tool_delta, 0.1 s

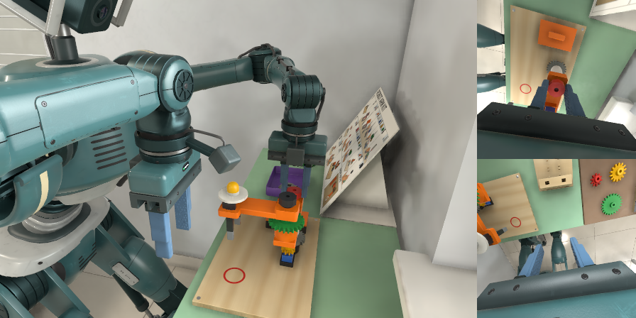R -90 293 385, -1 100 0, -26 -1 -97, 52. L 117 366 629, 0 100 1, 96 0 -27, 31. Base. Camera 1253, 0 42 91, 100 0 0

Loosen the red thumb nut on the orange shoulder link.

R500500500 L499499501500500495514 B500500500
